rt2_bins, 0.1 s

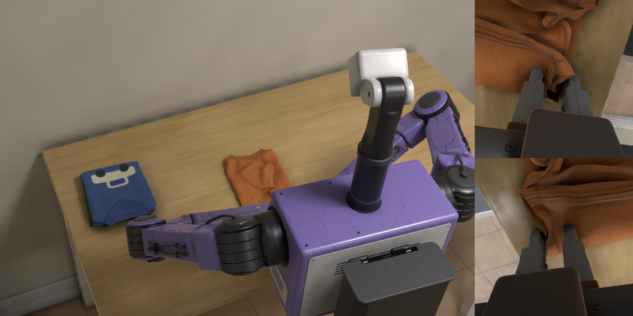R 291 -68 14, 8 0 -100, 100 0 8, 21. L 291 65 14, 11 0 -99, -99 0 -11, 23. Base. Camera -710 537 1466, 67 -24 -70, -31 -95 3

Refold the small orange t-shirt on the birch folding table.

0 129 128 128 128 126 128 214 129 128 128 128 126 128 208 128 128 128
